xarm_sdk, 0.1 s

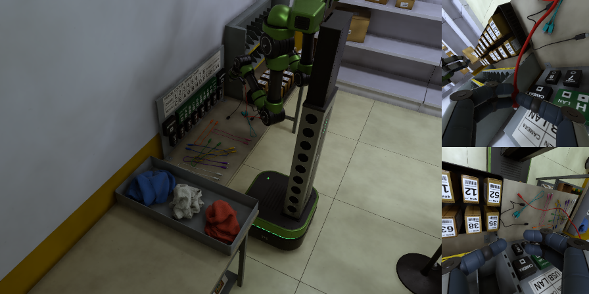R 302 -322 314, 10 46 -88, -24 87 43, 24, tips 0 -21 129, 12 20 131, -12 20 131. L 392 -65 332, 16 -77 -62, 59 58 -57, 2, tips 0 9 127, 12 -10 131, -12 -10 131. Base. Camera -429 1687 1490, 35 -66 -67, -88 -48 1
right.set_servo_cartesian([301.5, -322.2, 314.1, 154.0, 11.3, -170.1])
right.set_gripper_position(162)
right.move_thumb(0.0, -21.1, 129.3)
right.move_index(11.5, 19.9, 130.7)
right.move_middle(-11.5, 20.3, 130.7)
left.set_servo_cartesian([392.4, -65.4, 331.6, -137.7, 32.9, 160.7])
left.set_gripper_position(15)
left.move_thumb(0.0, 9.3, 126.6)
left.move_index(11.5, -10.4, 130.7)
left.move_middle(-11.5, -9.8, 131.0)
base.move(0.0, 0.0, 0.0)

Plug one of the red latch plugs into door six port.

right.set_servo_cartesian([301.4, -322.4, 314.0, 154.0, 11.3, -170.1])
right.set_gripper_position(161)
right.move_thumb(0.0, -20.7, 129.4)
right.move_index(11.5, 19.8, 130.8)
right.move_middle(-11.5, 20.4, 130.7)
left.set_servo_cartesian([424.5, -40.8, 258.7, -146.6, 25.8, 166.3])
left.set_gripper_position(0)
left.move_thumb(0.0, 1.0, 121.6)
left.move_index(11.5, -1.6, 125.6)
left.move_middle(-11.5, 0.1, 125.0)
